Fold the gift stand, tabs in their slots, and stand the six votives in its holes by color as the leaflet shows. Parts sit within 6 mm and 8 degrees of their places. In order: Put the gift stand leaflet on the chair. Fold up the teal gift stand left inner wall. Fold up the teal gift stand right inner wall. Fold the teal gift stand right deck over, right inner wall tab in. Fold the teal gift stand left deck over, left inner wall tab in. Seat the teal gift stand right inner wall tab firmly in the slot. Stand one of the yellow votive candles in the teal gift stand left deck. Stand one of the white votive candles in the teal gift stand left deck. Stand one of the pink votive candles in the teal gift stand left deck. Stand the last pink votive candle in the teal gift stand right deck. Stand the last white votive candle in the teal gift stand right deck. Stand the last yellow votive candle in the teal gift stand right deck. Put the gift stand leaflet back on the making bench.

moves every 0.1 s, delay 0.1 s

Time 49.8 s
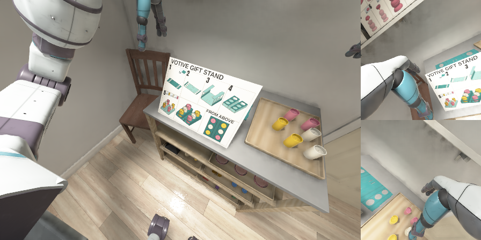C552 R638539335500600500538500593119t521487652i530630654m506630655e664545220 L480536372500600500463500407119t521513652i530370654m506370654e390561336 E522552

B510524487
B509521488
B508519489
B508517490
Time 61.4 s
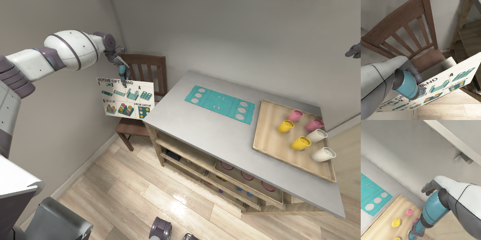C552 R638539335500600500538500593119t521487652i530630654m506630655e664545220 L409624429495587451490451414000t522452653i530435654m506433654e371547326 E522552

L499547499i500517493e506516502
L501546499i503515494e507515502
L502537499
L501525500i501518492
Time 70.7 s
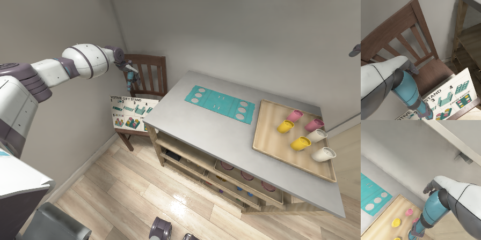C552 R638539335500600500538500593085t521486652i521629653m508554593e666517206 L417638441494595468476468408083t522512652i522371653m508446599e377554330 E522552

Li500499500
hold
hold
hold
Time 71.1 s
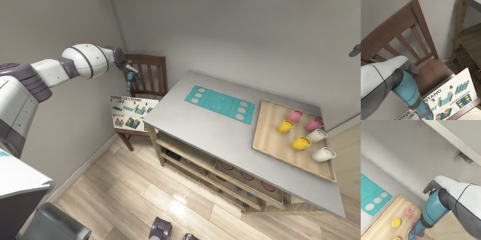C552 R638539335500600500538500593085t521486652i521629653m508554593e666517206 L417638441494595468476468408086t521514652i522370653m508445593e377554330 E522552

R483512510500501500500t500502500i500491502e499498510 L508483500500501494500t500493502i499509502
R467524520t500505501i500488502e497498524 L515467500500502489500t500490502i499512502
R459528525500501500500t500508501i500487501e495499533 L517460500501502487500t500492501i500510501
R459528526500502500500t500509501i500489500 L518463500501502487500t500496500i500506500
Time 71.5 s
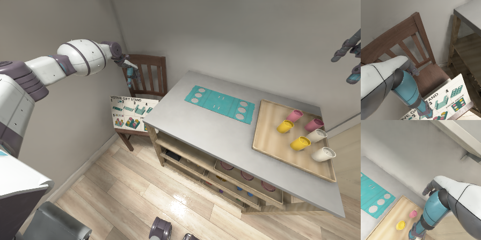C552 R626546342500600500539500592074t522492653i521617655m508554593e664517215 L422626441505595469470472409071t521505654i521382655m508445593e375552328 E522552

R458527525t500510500i500490500 L517461499500502486500t500497500i500505500
R459526525500501500500t500510500i500490499 L517461498500502486500t500496500i500506500
R460526525500502500500t500510500i500490493 L521464498500502487500t500496500i500506500
R460527525t500510500i502490488e487502540 L527469497500502487500t500496500i500505500e499496500
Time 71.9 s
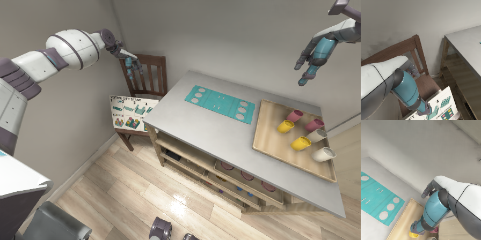C552 R609558353500600499541501591053t522505653i522602652m508554593e661518233 L431609441522593470463480410063t522500654i521389654m508445593e373550327 E522552

R460528525501501500500t500510497i503491484 L534477495500502488500t500496500i500506500e500497500
R460528525501501500500t501510490i503492488 L539484493500501491500t500496500i500506500
R460527525500501500500t502511483i502491494 L542491492500501493500t500497500i500506500
R461525526500502500500t502509484i501491499 L543497491500501494500t500497500i500505500
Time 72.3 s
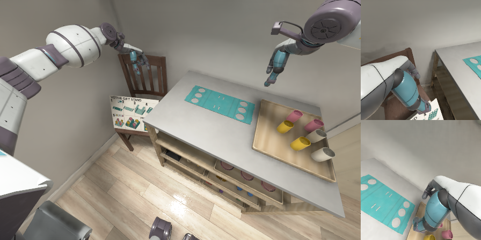C552 R593569362500600499543501590035t523517647i525591636m508554593e656520246 L446602439533589470459485410055t522496654i521396654m508445593e373550327 E522552

R461524526t501508490i500495500 L542498490500501494500t500497500i500505500
R460525525501501500500t500509496i500495500 L541497489500501494500t500497500i500505500e503503502
R461527525501501500500t500509499i501495500 L541496489501501494500t500496500i500505500e504502503
R461529525501502500500 L542497489501501494500t500496500i500505500e506504504
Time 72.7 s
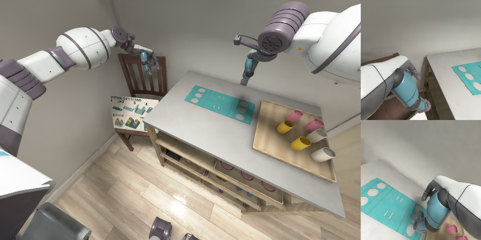C552 R576580373500600499545501589019t524529633i526583636m508554593e646524263 L464601434540586469456489411049t522493654i521402654m508445593e375552328 E522552

R460528526t500502500 L543498489500501494500t500496500i500505500
R459528525500501499500t500501500 L544501489500501494500t500496500i501505500
R460525525500502499500t500502500 L542500490500500494500t500496500i501505500
R460526524501502500500t500500499i500499499 L540499490500500494500t500496500i501505500
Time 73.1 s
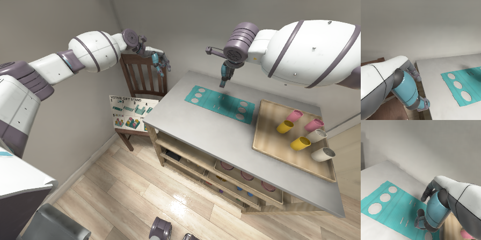C552 R557593386500600498547501588012t524534633i526580636m508554593e629531284 L486600429547582469454493411040t522487654i522409655m508446593e379555331 E522552

R461530523t500503498i500496498m500500498 L540498490501501494500t500495500i500504500e510505506
R463535520501501500500t500502500i499500500m500501500 L541500490501501493500t500495500i500504500e511507506
R466538519t500502500i500499500m500500499 L542504488500501494500t500495500i500504500e513508507
R470538517501501500500t500501501i500502501m500500501 L540508487500501496500t500495500i500504500
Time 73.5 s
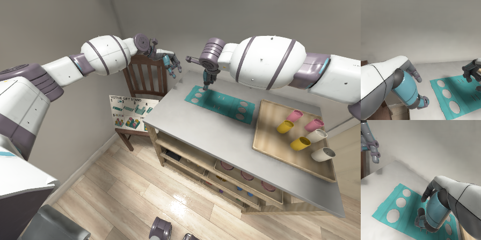C552 R540608395500600499549501587010t524536633i526578635m508554592e613539296 L504600424554578469452498412031t522481654i523414655m508446593e385558334 E522552

R477532514 L532509487t500495500i500504500
R483524510 L522509488500500498500t500494500i500504500
R491513505 L510505493t500494500i501504500
L503502497t500494500i501505500
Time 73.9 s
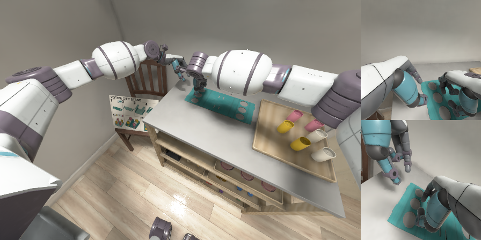C552 R532619400500600499550501587010t524537633i526579635m508554593e605545300 L514604419556577468452499412022t522475654i523418655m508446593e388561335 E522552

Lt500494500
Lt500494499i500504500
R500500500 Lt500494499i500504500
Lt500495500i500504500
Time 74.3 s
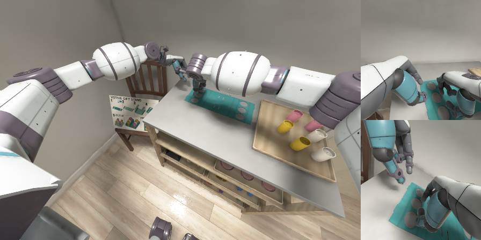C552 R532618400500600500550500587010t524537633i526579635m508554593e605545301 L514604420556577469452499412012t522467653i524424655m508446593e388561335 E522552

Li500505500
Lt499496500i500505500
Lt499495500
Lt500495500
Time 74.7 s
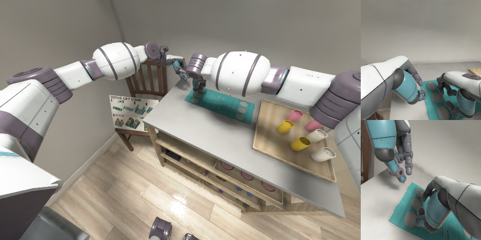C552 R532618400500600500550500587010t524537633i526579635m508554593e605545301 L514604420556577469452499412006t521463653i524429655m508446593e388561335 E522552

Lt500495500
Lt500495500
Lt500498500
R499511499 Lt500497499i500504499m500500499
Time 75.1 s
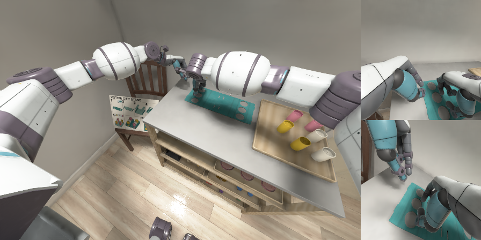C552 R532618400500600500550500587010t524537633i526579635m508554593e605545301 L514604420556577469452499412000t521457653i524430655m508446593e388561335 E522552

R497525498 Lt500498500i500499500m501500500
R497530499 Lt500498500i500501500
R499524500 Lt501495499i501504499m500500498
R500515501 Lt499500500i500499500m499500499
